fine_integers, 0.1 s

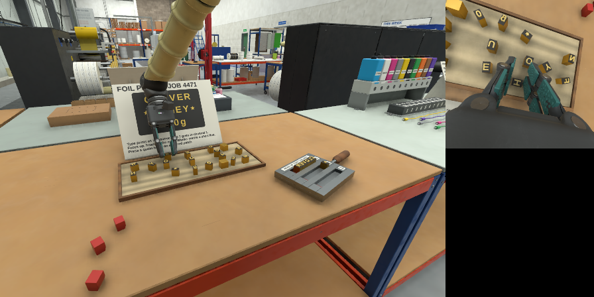R 820 -126 908, -53 13 -84, 24 97 0, 27. Base. Camera 225 105 1210, 72 -55 -43, -61 -80 0
81973,-12560,90793,-3071,-25449,-906,2720,0,0,0

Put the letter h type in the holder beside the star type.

82008,-12569,90786,-3069,-25447,-906,1322,3,0,0
